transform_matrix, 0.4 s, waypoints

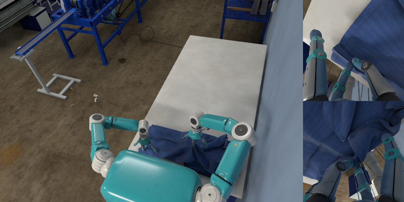R 408 -105 188, -18 1 -98, -98 3 18, 0, tips 0 -5 126, 76 0 121, 0 7 128, -83 0 119. L 354 222 46, -17 0 -99, 99 -2 -17, 0, tips 0 5 126, 82 0 119, 0 -8 125, -85 0 118. Base. Camera -335 -261 1425, 59 32 -74, 37 -92 -11
right matrix: -0.035 -0.983 -0.178 0.408 -0.999 0.034 0.012 -0.105 -0.005 0.178 -0.984 0.188; gripper: 0.000; thumb: 0.000 -0.005 0.126; index: 0.076 0.000 0.121; middle: 0.000 0.007 0.128; ring: -0.083 0.000 0.119
left matrix: 0.019 0.985 -0.169 0.354 1.000 -0.020 -0.002 0.222 -0.005 -0.169 -0.986 0.046; gripper: 0.000; thumb: 0.000 0.005 0.126; index: 0.082 0.000 0.119; middle: 0.000 -0.008 0.125; ring: -0.085 0.000 0.118
base: 0.000 0.000 0.000

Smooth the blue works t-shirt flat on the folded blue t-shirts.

right matrix: -0.035 -0.984 -0.177 0.424 -0.999 0.033 0.012 -0.105 -0.006 0.178 -0.984 0.166; thumb: 0.000 0.012 0.115; middle: 0.000 -0.018 0.113; ring: -0.084 0.000 0.117
left matrix: 0.019 0.978 -0.206 0.373 1.000 -0.020 -0.001 0.227 -0.005 -0.206 -0.979 0.054; thumb: 0.000 -0.012 0.116; index: 0.085 0.000 0.117; middle: 0.000 0.014 0.112; ring: -0.086 0.000 0.117
